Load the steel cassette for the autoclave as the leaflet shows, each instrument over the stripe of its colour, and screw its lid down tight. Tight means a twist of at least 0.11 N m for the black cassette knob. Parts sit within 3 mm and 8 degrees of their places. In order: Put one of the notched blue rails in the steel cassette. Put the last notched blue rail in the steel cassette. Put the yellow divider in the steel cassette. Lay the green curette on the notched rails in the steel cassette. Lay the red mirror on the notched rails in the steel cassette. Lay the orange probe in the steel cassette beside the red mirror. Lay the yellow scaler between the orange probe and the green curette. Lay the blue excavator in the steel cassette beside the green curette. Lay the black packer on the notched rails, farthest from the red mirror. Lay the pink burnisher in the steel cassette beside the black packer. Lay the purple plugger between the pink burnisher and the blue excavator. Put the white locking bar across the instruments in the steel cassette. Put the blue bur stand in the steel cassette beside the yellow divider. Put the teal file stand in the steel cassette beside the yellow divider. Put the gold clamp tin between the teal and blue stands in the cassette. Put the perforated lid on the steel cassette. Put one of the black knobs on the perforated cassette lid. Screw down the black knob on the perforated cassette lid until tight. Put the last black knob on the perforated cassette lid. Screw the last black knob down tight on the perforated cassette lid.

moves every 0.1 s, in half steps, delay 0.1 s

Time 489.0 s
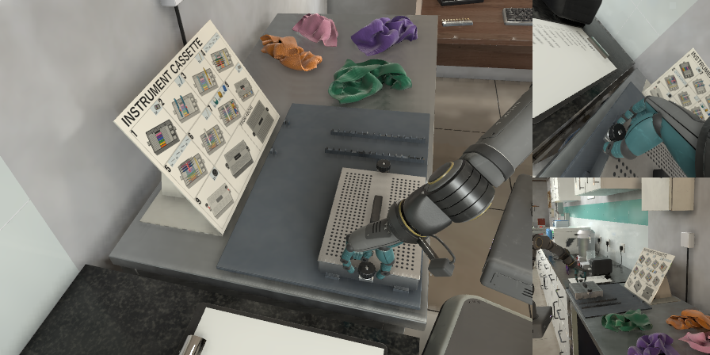C542 R526647356499600498404499529021t513516605i513563605m505537562e614573389

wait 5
R500496503
R500494503
hold
R501494502
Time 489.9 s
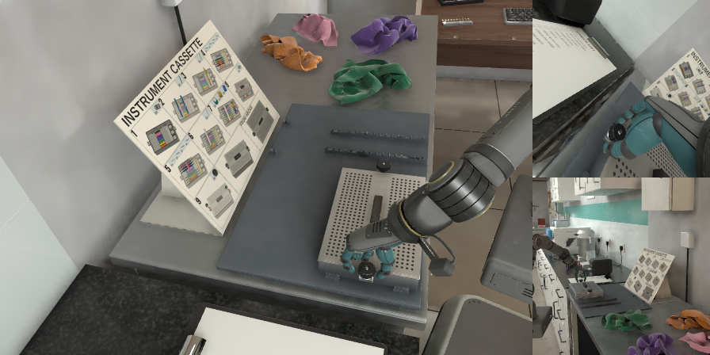C542 R526647355499600498404499529021t513516605i513563605m505537562e615573389

R501494502
hold
hold
R500498503
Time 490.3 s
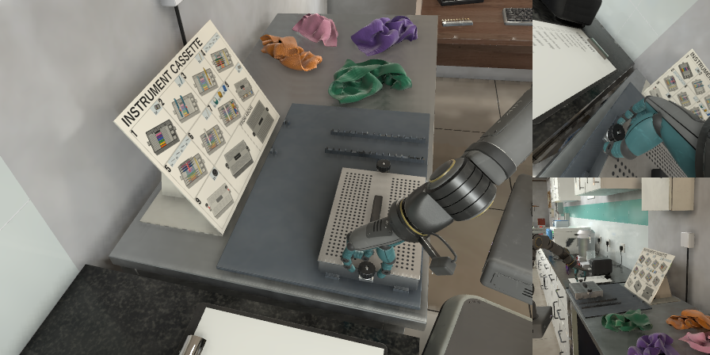C542 R526646355499600498404499529021t513516605i513563605m505537562e615573389

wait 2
Rt500507500i500495500
hold
Ri500494500
Rt500501500i500494500
Rt499500499i500494500
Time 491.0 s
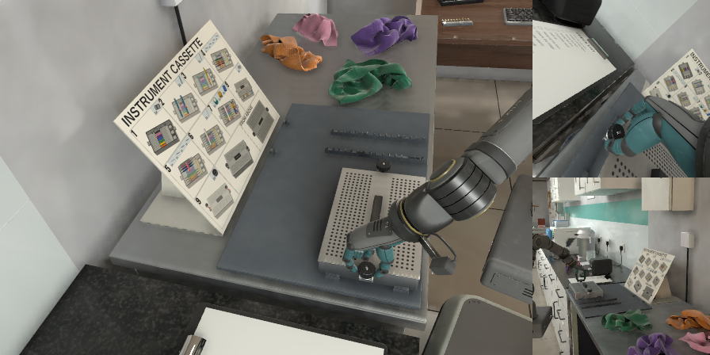C542 R526646355499600498404499529015t513520605i513558606m505537562e615573389

Rt500505499i501496499
Rt500511498i501493498m500500498
Rt501515496i502489496m500500497
Rt500515496i501488496
Rt500515496m500500497
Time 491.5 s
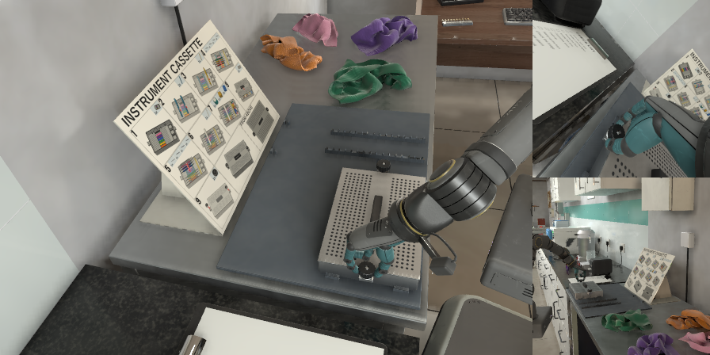C542 R526646355499600498404499529012t513521605i513556605m505537560e615573389

hold
Rm500500497
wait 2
Rm500500498
hold
R500498503
Rm500500498
hold
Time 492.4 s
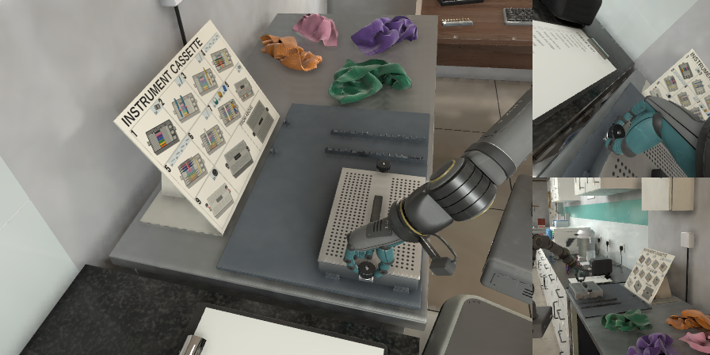C542 R526646355499600498404499529012t513522605i513556605m505537554e615573389

hold
hold
hold
hold
R500498503
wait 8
R501498502500506500500
R501498502500518500500
R500498503500530500500
R500498503500538500500
